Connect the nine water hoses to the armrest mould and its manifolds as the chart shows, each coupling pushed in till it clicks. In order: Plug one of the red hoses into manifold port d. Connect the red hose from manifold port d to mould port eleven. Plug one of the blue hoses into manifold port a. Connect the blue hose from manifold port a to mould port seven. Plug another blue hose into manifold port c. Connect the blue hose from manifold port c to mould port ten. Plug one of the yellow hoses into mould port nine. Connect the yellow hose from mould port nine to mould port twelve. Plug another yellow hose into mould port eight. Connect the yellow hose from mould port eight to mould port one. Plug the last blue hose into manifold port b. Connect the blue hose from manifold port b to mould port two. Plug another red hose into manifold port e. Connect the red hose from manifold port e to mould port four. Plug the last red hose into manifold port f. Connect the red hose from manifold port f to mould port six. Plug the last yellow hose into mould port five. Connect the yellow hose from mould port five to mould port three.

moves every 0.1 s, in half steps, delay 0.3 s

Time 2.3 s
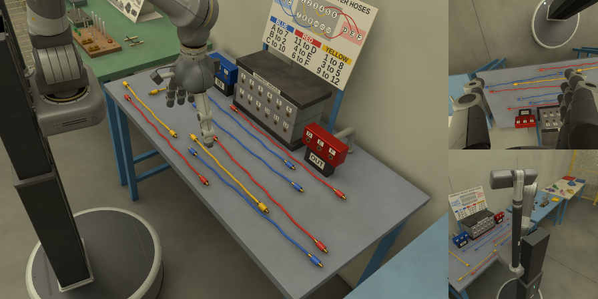C542 R488652445500600500456500590152t500408676i530590678m500590678r470590678e402556484

hold
Ri500503499r500503499
Ri500513494r500513494
Ri500520490r500520490
Ri500528483r500528483
Ri500521485r500521485
Ri500511491r500511491
Ri500505496r500505496
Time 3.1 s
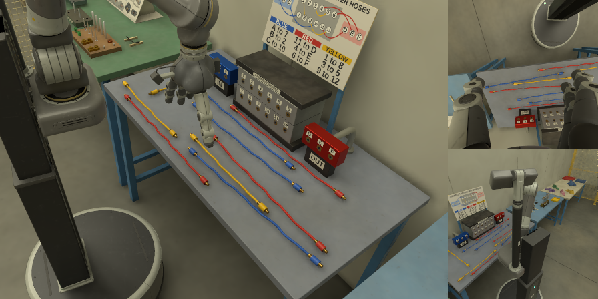C542 R488652445500600500456500590152t500408676i530611668m500590678r470611668e402556484

hold
Ri500505496r500505496
Ri500505496r500505496 B500500498
B500500492
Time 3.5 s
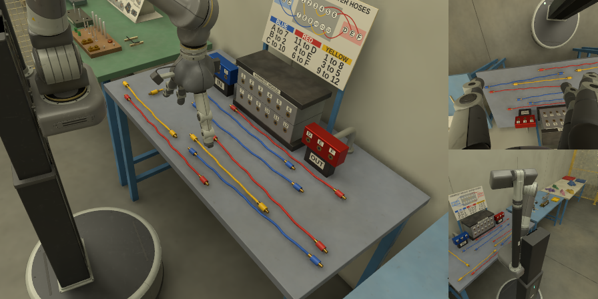C542 R488652445500600500456500590152t500407676i530620661m500590678r470620661e402556484

B500500483
B500500474
R498500498 B500500466
B500500459
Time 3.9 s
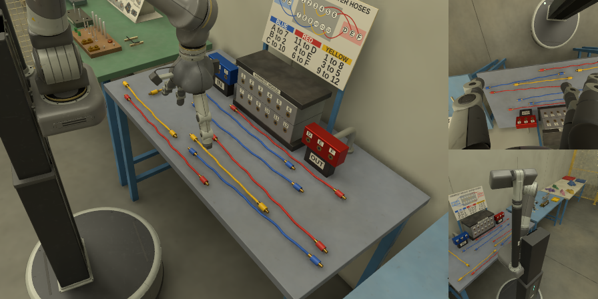C542 R487652442500600500459500591152t500407676i530623659m500590678r470623659e401556484

B500500452
B500500445
B500500439
R500500498 B500500434
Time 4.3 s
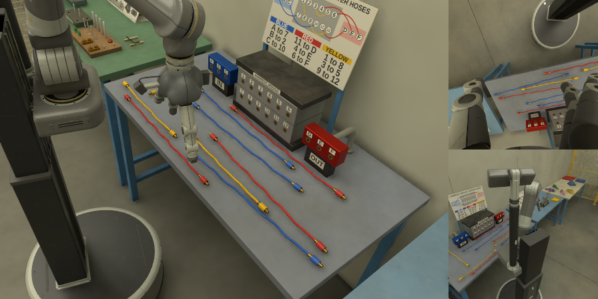C542 R479652428500600500470500595152t500407676i530623659m500590678r470623659e399556480

B500500430
B500500426
B500500422
B500500420
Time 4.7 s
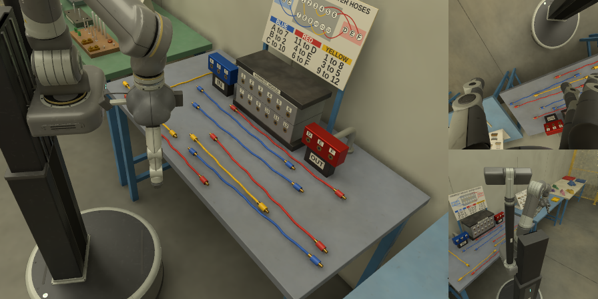C542 R464652408500600500489500599152t500407676i530623659m500590678r470623659e396556475

B500500419
B500500418
B500500418
B500500419
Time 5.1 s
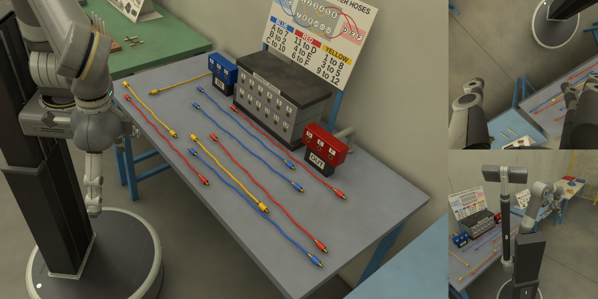C542 R440652389500600500514500599152t500407676i530623659m500590678r470623659e390556470

B500500422
B500500425
B500500430
B500500434
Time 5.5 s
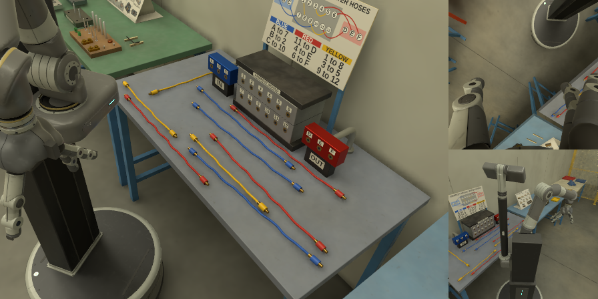C542 R411652375500600500538500593152t500407676i530623659m500590678r470623659e383556466

B500500439
B500500444
B500500452
R502500501 B500500459
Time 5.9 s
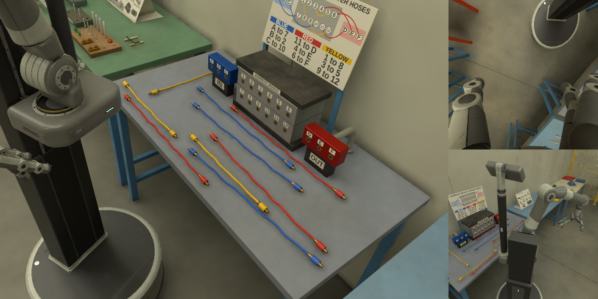C542 R386652370500600500556500583152t500407676i530623659m500590678r470623659e377556464

B500500466
B500500474
B500500482
R503500499 B500500491
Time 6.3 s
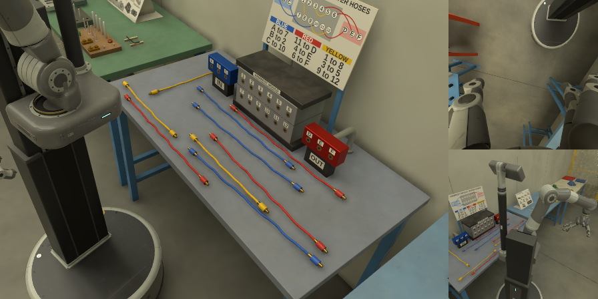C542 R369652369500600500566500575152t500407676i530623659m500590678r470623659e372556464

B503500497
B511500500
B523500501
R504500498 B536500501
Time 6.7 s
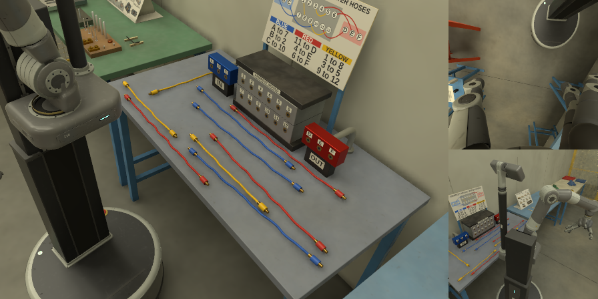C542 R365652369500600500569500573152t500407676i530623659m500590678r470623659e372556464

B546500501
B554500500
B559500500
B563500500
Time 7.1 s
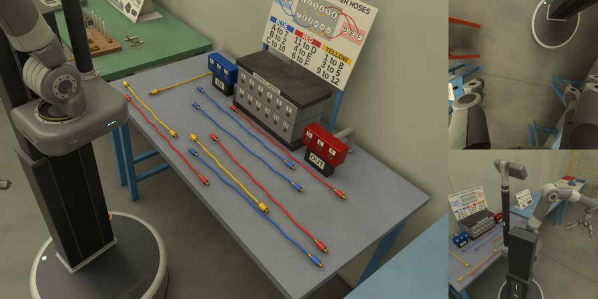C542 R376652359500600500569500573152t500407676i530623659m500590678r470623659e382556454

B563500500
B561500500
B556500500
B549500500
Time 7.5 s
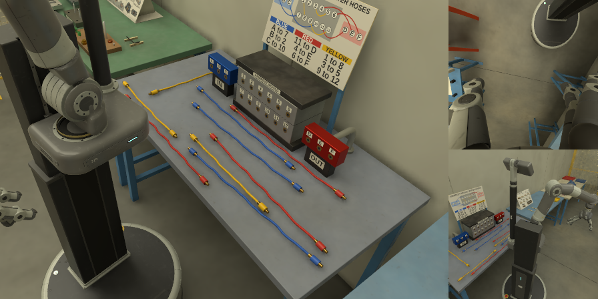C542 R396652341500600500569500573152t500407676i530623659m500590678r470623659e402556436

B540500500
B529500500
B517500500
B506500502
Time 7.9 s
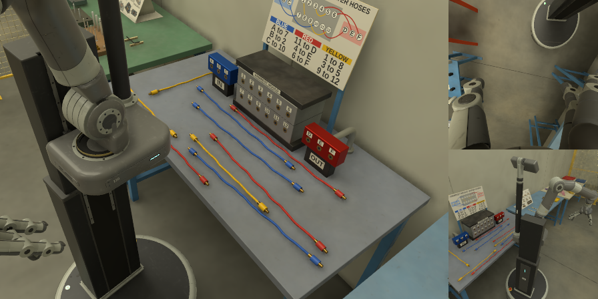C542 R412652325500600500569500573152t500407676i530623659m500590678r470623659e418556420

B500500508
B499500518
B499500529
R506500499 B500500540
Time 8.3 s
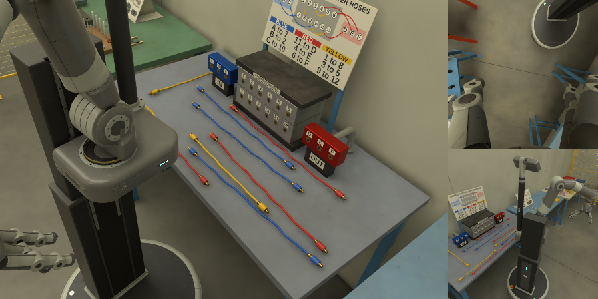C542 R416652323500600500568500573152t500407676i530623659m500590678r470623659e421556417

B500500549
B500500556
B500500563
B500500569
